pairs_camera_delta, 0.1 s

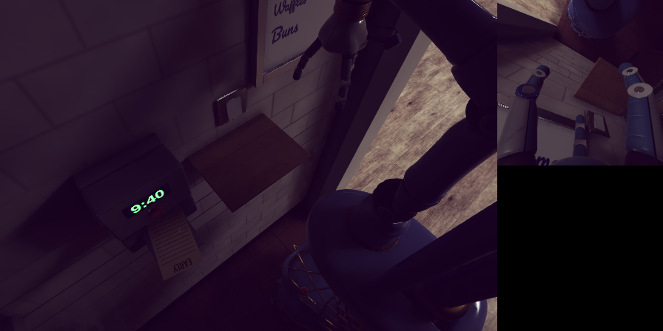R 180 -188 631, -1 56 83, -78 52 -36, 122, tips 0 -62 154, 63 37 151, -63 36 151. Camera 600, 1 -56 -83

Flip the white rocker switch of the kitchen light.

position x=+0 y=+0 z=+0 grip=-94 thumb thumb_x=+0 thumb_y=+87 thumb_z=-18 index index_x=-48 index_y=-24 index_z=+5 middle middle_x=+45 middle_y=-27 middle_z=+5
